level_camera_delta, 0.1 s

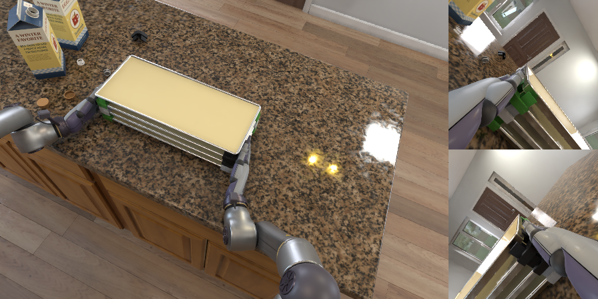R 41 772 467, -67 5 74, 74 9 67, 31, tips 61 115 81, 33 157 108, 5 167 114, -22 158 108. L -265 771 597, 100 4 -3, -3 -10 -99, 33, tips 63 -114 81, 33 -158 106, 5 -169 112, -22 -161 106. Camera 1743, 7 85 53, 100 -8 0

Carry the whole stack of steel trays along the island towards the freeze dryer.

R475491504507488495486t499499503i500502497m500474521r501489510 L525488487509515496485t497500502i499502502m500530524r502518517
